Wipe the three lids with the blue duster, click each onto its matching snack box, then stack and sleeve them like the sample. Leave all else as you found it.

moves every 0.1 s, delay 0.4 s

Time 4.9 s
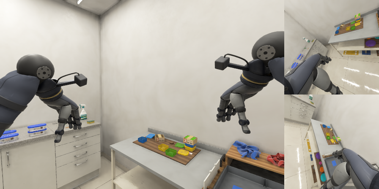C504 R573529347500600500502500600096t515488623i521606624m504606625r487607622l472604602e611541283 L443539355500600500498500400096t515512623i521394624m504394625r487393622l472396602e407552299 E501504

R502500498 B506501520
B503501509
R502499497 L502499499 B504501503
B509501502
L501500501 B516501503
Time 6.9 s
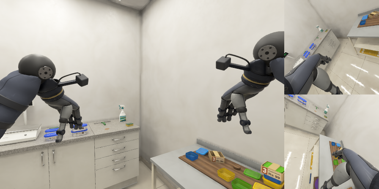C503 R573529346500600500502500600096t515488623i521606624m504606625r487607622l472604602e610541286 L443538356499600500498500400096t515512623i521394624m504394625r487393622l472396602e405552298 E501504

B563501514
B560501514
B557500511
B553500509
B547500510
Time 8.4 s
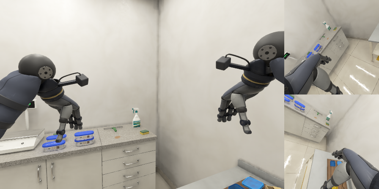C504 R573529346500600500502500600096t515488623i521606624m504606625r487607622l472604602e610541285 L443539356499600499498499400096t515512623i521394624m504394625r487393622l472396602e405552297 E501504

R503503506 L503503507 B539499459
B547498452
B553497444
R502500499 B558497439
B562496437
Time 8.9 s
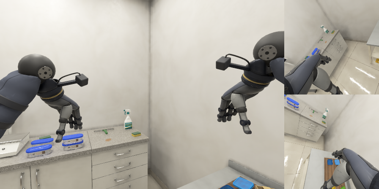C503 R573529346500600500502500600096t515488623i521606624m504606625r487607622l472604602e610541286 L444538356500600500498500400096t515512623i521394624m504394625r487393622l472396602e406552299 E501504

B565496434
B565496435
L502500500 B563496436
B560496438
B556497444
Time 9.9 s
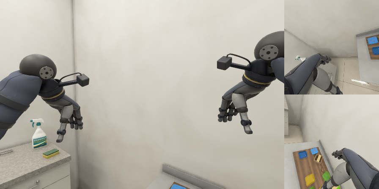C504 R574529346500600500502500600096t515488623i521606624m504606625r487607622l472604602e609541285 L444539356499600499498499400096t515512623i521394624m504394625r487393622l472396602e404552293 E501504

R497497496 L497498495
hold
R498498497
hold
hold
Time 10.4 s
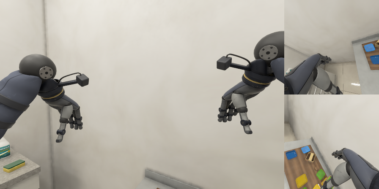C504 R573529346500600500502500600096t515488623i521606624m504606625r487607622l472604602e609541285 L443539356499600499498499400096t515512623i521394624m504394625r487393622l472396602e405552297 E501504

hold
hold
hold
B500500500 E497503
E479521
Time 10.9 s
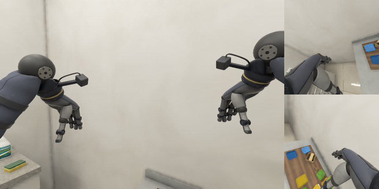C503 R573529346500600500502500600096t515488623i521606624m504606625r487607622l472604602e610541286 L443539356499600500498500400096t515512623i521394624m504394625r487393622l472396602e405552298 E501504

E450552
E419584
E398605
E395608
E411591
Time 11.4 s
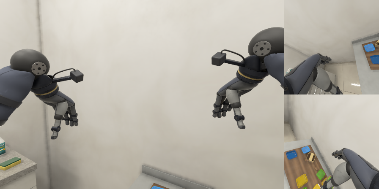C511 R557526354500600500489500599096t515488623i521606624m504606625r487607622l472604602e601538298 L427535347499600500510500401096t515512623i521394624m504394625r487393622l472396602e397549285 E494511

E443559
hold
hold
hold
hold
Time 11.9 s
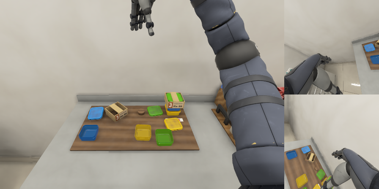C538 R495513366500600500447500585096t515488623i521606624m504606625r487607622l472604602e558525336 L381523303500600499553500415096t515512623i521394624m504394625r487393622l472396602e380536234 E468538

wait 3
R500500500
R499501501500500501500
R498503503499499502500
R498505505498499503500
R497506506498499505500e508505501
R496507507498498506500e512505500
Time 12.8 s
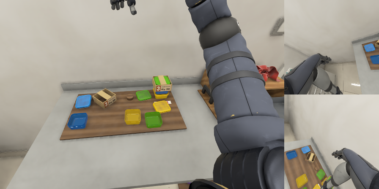C540 R489512367500600500444500583096t515488623i521606624m504606625r487607622l472604602e554525338 L378522299500600500556500417096t515512623i521394624m504394625r487393622l472396602e380535230 E466540

R496509509497498507500e511507501
R496510510496498509500e511510502
R495511511496498510500e513511501
R495511512495499511500e515512500
R496511513494499513500e514512501
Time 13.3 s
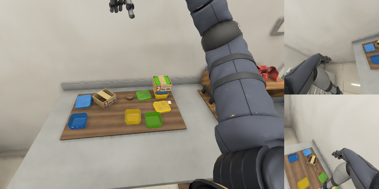C540 R487515370492600496442498581096t515488623i521606624m504606625r487607622l472604602e558528339 L378522299500600499556500417096t515512623i521394624m504394625r487393622l472396602e380535230 E466540

R496511514494500515500e517514500
R497512515493501516500e519515499
R500510516493501518500e521515498
R502509518492503519500e523516496
R505508521491505520500e524516494
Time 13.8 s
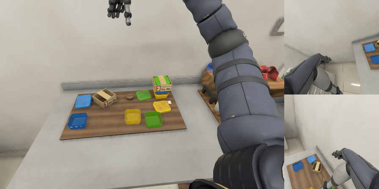C540 R484521376471595486441493580096t515488623i521606624m504606625r487607622l472604602e566534339 L378522299500600499556500417096t515512623i521394624m504394625r487393622l472396602e380535230 E466540

R509507523491506522500e525515493
R514506526491508523500e525516492
R520504529490511524500e526516490
R526503533490513525500e527513488
R534504536491515526500e528514485
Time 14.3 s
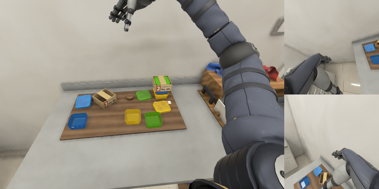C540 R484526387435572476451485586096t515488623i521606624m504606625r487607622l472604602e578543337 L378522299500600500556500417096t515512623i521394624m504394625r487393622l472396602e380536230 E466540

R544505539491518526500e528513484
R554505542491521526500e528511481
R564506542491523526500e528507480
R575511541492526525500e527507478
R587512539492529525500e526504476
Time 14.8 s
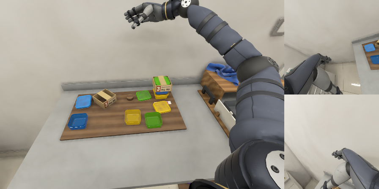C540 R497527404407534485479484596096t515488623i521606624m504606625r487607622l472604602e593550330 L378521299500600499556500417096t515512623i521394624m504394625r487393622l472396602e380535230 E466540

R599515534492531527500
R612516529492534530500
R627519526491537535500i500509497m500511498r500507498
R637520518491537545500i501513496m500512498r500511497
R631519506495533554500i501514495m500509498r500514497e513496482
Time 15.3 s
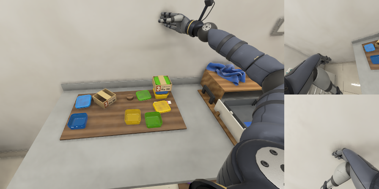C540 R543530430409482537536506593095t515488623i521598626m504597627r488601623l472604602e608554318 L378522299500600500556500417096t515512623i521394624m504394625r487393622l472396602e380536231 E466540

R607513494501526557500i501506498m500508499r499512497e508499489
R581508485506520557500i500499500m500499500r500503499
R561508482510516556500m500496501r500497501
R549512484512514554500i500498501r500496501
R540517488513512551500r500497501
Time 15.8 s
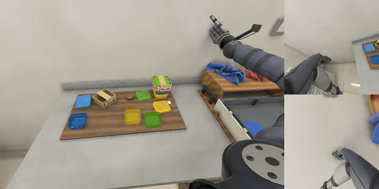C540 R609537435477443579557558558096t515488623i521608623m504610624r488610621l472604602e617550304 L378521299500600499556500417096t515512623i521394624m504394625r487393622l472396602e380535230 E466540

R532519490515512549500
R525520489516512548500
R519520488517513546500
R514521488516513545500e498496500
R510522490516513543500
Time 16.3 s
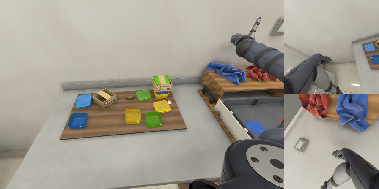C540 R646546425567453558493573568096t515488623i521606624m504607625r488608621l472604602e618550303 L378521299500600499556500417096t515512623i521394624m504394625r487393622l472396602e380535230 E466540

R507521491516515541500
R503520492515515540500
R499519493514515538500
R497517493514515535500
R495515494513515533500
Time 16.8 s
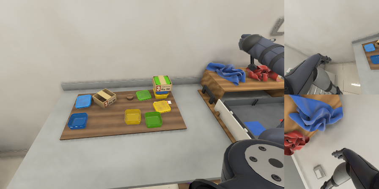C540 R655560418595512529469528591096t515488623i521606624m504607625r488607621l472604602e618550304 L378522299500600500556500417096t515512623i521394624m504394625r487393622l472396602e380535230 E466540

R494513495512515532500
R492511496511515530500
R492510497509514527500e498498501
R492508498508514525500e498497501
R491506498508513523500
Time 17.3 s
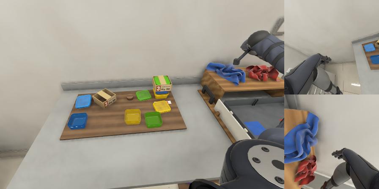C540 R652572414574566514492488599096t515488623i521606624m504607625r488607621l472604602e618550304 L378522299500600499556500417096t515512623i521394624m504394625r487393622l472396602e380535230 E466540

R492504498507512521500
R493504498506511519500
R493503499505510517500
R494502499504508515500
R494501499503507512500
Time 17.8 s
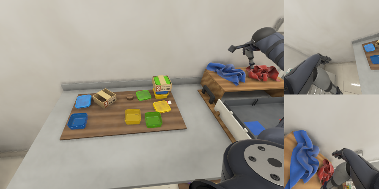C540 R646577412539591512527476593096t515488623i521606624m504607625r488607621l472604602e618550304 L378522299500600499556500417096t515512623i521394624m504394625r487393622l472396602e380535230 E466540

R496501499502506510500
R496500500502505508500
R497500500502504506500
R498500500501502503500
R500500500500501501500
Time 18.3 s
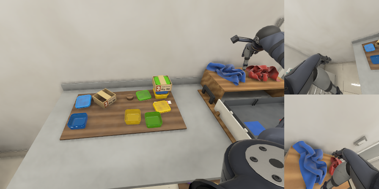C540 R642579412515598515547480586096t515488623i521606624m504607625r488607621l472604602e617550304 L378522299500600499556500417096t515512623i521394624m504394625r487393622l472396602e380535230 E466540

R500500500
hold
hold
R500501500
R498510505500499500500
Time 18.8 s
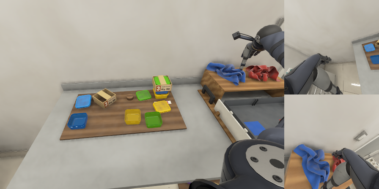C540 R641579412510598516552481583096t515488623i521606624m504607625r488607621l472604602e617550305 L378522299500600499556500417096t515512623i521394624m504394625r487393622l472396602e380535230 E466540

R496521512
R494530519500498500500
R494535522500497500500
R497533517
R499527511501499500500
R500521506
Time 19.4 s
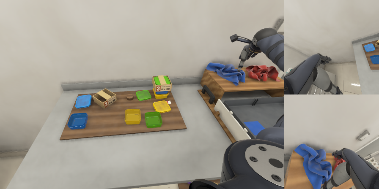C540 R639587417510598516550481584096t515488623i521606624m504607625r488607621l472604602e615551309 L378522299500600500556500417096t515512623i521394624m504394625r487393622l472396602e380535230 E466540

R501516503
R501509501
hold
hold
hold
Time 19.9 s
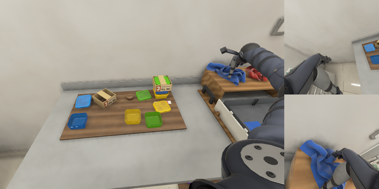C540 R638601423509598517548481585096t515488623i521606624m504607625r488607621l472604602e610555315 L378522299500600500556500417096t515512623i521394624m504394625r487393622l472396602e380535230 E466540

hold
Rt500504501i500496501m500495500r500495500l500497502
hold
Rt500508501i500493501m500495500r500495500l500497502
Rt500507500i500494500m500495500r500495500l500496502
Rt500506500i500495500m500495500r500495500
Rt500505500i500496500m500495500r500495500l500497501
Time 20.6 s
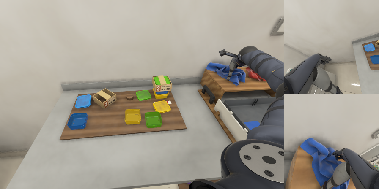C540 R639603423509598517548481585096t515491624i521602625m504603625r488603622l472602604e610555314 L378522299500600499556500417096t515512623i521394624m504394625r487393622l472396602e380535230 E466540

Rt500506500i500495500m500495500r500495500
Rt500506500i500495500m500495500r500495500
Rt500506500i500495500m500495500r500495500l501494503
Rt500506500i500495500m500495500r500495500l501486504
Rt500506500i500495500m500495500r500495500
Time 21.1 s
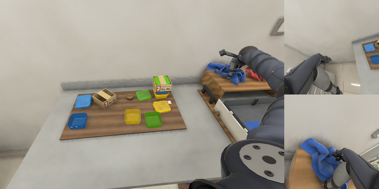C540 R639603423509598517548481585077t515502624i521593625m504595625r488595621l472597606e610555314 L378522299500600499556500417096t515512623i521394624m504394625r487393622l472396602e380535230 E466540

Rt500505500i500495500m500495500r500495500l500493501
Rt500505500i500495500m500495500r500495500l500497500
Rt500505500i500495500m500495500r500495500l500497500
Ri500495500m500495500r500495500l500497500
Rt500504500i500495500m500495500r500495500l500497500
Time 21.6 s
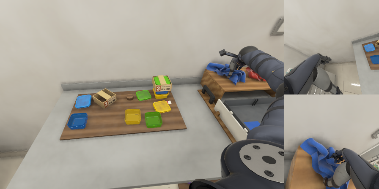C540 R639603423509598517548481585062t515510624i521586625m504588625r488588621l473583610e610555314 L378522299500600499556500417096t515512623i521394624m504394625r487393622l472396602e380535230 E466540

Rt500504500i500495500m500495500r500495500l500497500
Rt500504500i500495500m500495500r500495500l500497500
Rt500504500i500495500m500495500r500495500l500497500
Ri500495500m500495500r500495500l500497500
Rt500503500i500495500m500495500r500495500l500497500
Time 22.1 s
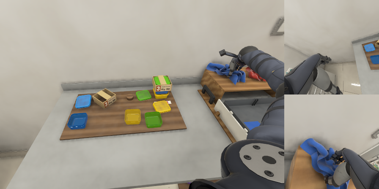C540 R639603423509598517548481585047t515516624i521577625m504579625r488579621l473578610e610555314 L378522299500600499556500417096t515512623i521394624m504394625r487393622l472396602e380535230 E466540

Rt500503500i500495500m500495500r500495500l500497500
Rt500504500i500495500m500495500r500495500l500496500
Rt500504500i500495500m500495500r500495500l500496500
Rt500504500i500495500m500495500r500495500l500496500
Rt500504500i500494500m499495500r500495500l500495500
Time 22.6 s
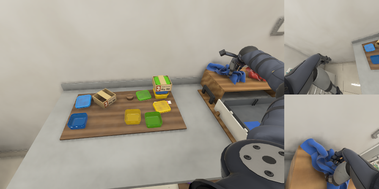C540 R639603423509598517548481585036t515520624i521570625m504572625r488572621l473574610e610555314 L378522299500600499556500417096t515512623i521394624m504394625r487393622l472396602e380535230 E466540

Rt500504500i500494500m499495500r500495500l500495500
Rt500504500i500494500m500495500r500495500l500494500
Rt500504500i500494500m500495500r500495500l500494500
Rt500505500i500494500m500495500r500495500l500494500
Rt500505500i500493500m500495500r500495500l500494500
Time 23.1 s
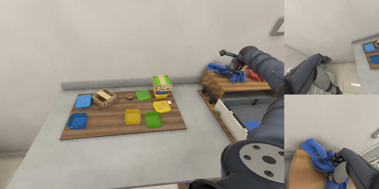C540 R639602423509598517548481585021t515526624i521562626m504563625r488563621l472566610e610555314 L378522299500600499556500417096t515512623i521394624m504394625r487393622l472396602e380535230 E466540

Rt499505500i500493499m500494500r500495500l500494500
Rt499506500i500492499m500494500r500495500l500494500
Rt500507499i500492498m500494499r500495500l500494500
R500498500t500508499m500493499r500495500l500494499
R500490500t500504499m500494499r500495500l501495499
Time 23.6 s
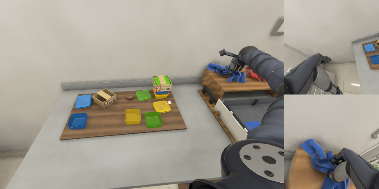C540 R639602423509598517548481585008t515531625i521553626m504556626r488555622l472557610e610555315 L378522299500600499556500417096t515512623i521394624m504394625r487393622l472396602e380535230 E466540

R500480499500499500500t500505499i499497499m500499499r500495500
R500468499499497500500t502521493i498489496m501495497
R500457500499497500500t504535485i497482492m501491495
R499452500500497500500t506544477i497476488m501488494
R499451500500496500500
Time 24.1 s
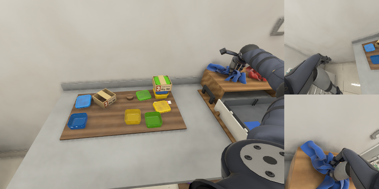C540 R639596423509598517547481586003t514532625i521550626m503551626r488548622l473549609e610555314 L378522299500600499556500417096t515512623i521394624m504394625r487393622l472396602e380535230 E466540

R497451499499496500500
R491453497499496500500t506544477m504488494
R478460495499495500500
R465470493499493500500i496476487
R455484491499493499500
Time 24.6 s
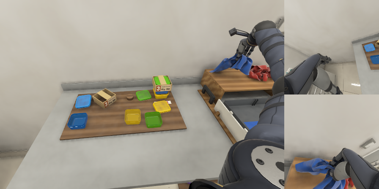C540 R638572423508598516542482589001t515534625i521550625m501550626r487548622l473549609e606552319 L378522299500600499556500417096t515512623i521394624m504394625r487393622l472396602e380535230 E466540

R450496488499493500500
R448502487499492501500
R448503487499492501500
R447503487498493501500
R447502488498493500500
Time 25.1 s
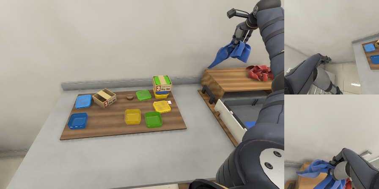C540 R618559419507599516531483594001t515535625i522551626m502550626r487548622l473549609e608551316 L378522299500600499556500417096t515512623i521394624m504394625r487393622l472396602e380535230 E466540

R447501488499493500500
R447501488499493501500
R447502488498492501500
R448502489498492501500
R448501488499493501500e489500511
